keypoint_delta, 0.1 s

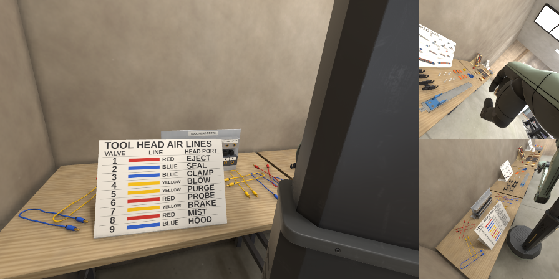R 722 135 613, 47 86 22, 69 -51 51, 9, tips 22 37 128, 23 76 131, 8 53 90, -13 48 80. Base. Camera 491, 2 32 95, 100 -6 0

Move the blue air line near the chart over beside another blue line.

R500500499496502498502497503t500500500i499500499m500501500r500500500 B500500545
